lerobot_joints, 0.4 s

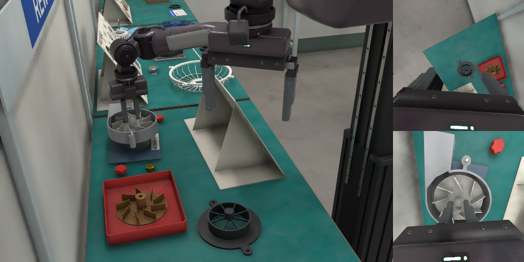R joints 12 11 24 67 -35 -81 -86, 478 -408 888, 0 0 -100, -100 -10 0, 24. L joints 130 62 -124 136 -79 14 -145, 344 236 1208, 0 0 -100, 82 -57 0, 110. Torso joints 945. Base. Camera 562 795 1514, -20 -84 -50, -97 26 -4
{"right_j1.pos": 12.3, "right_j2.pos": 11.4, "right_j3.pos": 24.0, "right_j4.pos": 67.1, "right_j5.pos": -35.5, "right_j6.pos": -81.0, "right_j7.pos": -86.3, "right_grip.pos": 22, "left_j1.pos": 130.2, "left_j2.pos": 62.1, "left_j3.pos": -123.7, "left_j4.pos": 136.2, "left_j5.pos": -79.1, "left_j6.pos": 14.0, "left_j7.pos": -145.0, "left_grip.pos": 100, "t1.pos": 945.3, "forward.pos": 0.0, "left.pos": 0.0, "turn_left.pos": 0.0}

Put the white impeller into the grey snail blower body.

{"right_j1.pos": 12.6, "right_j2.pos": 12.1, "right_j3.pos": 22.9, "right_j4.pos": 64.9, "right_j5.pos": -34.8, "right_j6.pos": -79.2, "right_j7.pos": -86.4, "right_grip.pos": 0, "left_j1.pos": 130.1, "left_j2.pos": 61.9, "left_j3.pos": -123.7, "left_j4.pos": 135.9, "left_j5.pos": -79.0, "left_j6.pos": 14.1, "left_j7.pos": -145.0, "left_grip.pos": 100, "t1.pos": 945.2, "forward.pos": -0.1, "left.pos": 0.1, "turn_left.pos": 0.0}
